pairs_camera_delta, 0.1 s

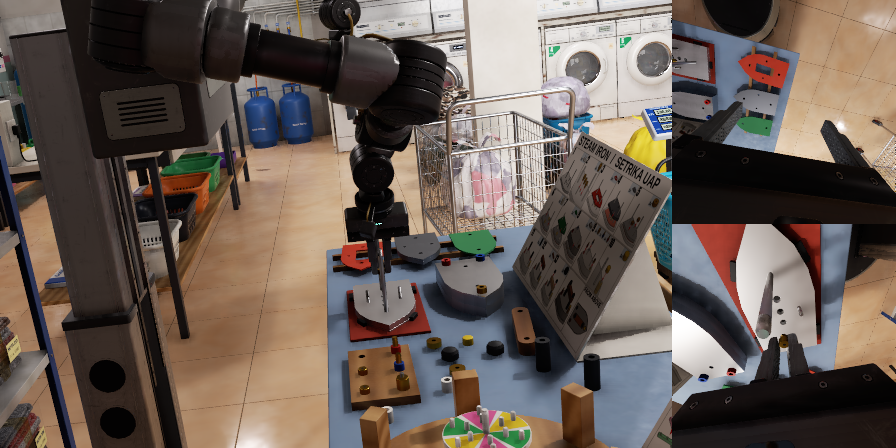R 83 78 1475, 11 85 51, -99 12 2, 14. L 33 -251 1745, 12 95 28, -2 -28 96, 110. Base. Camera 582, -12 -95 -28

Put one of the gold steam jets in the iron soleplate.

R: position x=+3 y=+27 z=+8 rotation rx=+0.1 ry=+0.1 rz=-0.1 grip=-5 | L: position x=+0 y=+0 z=-1
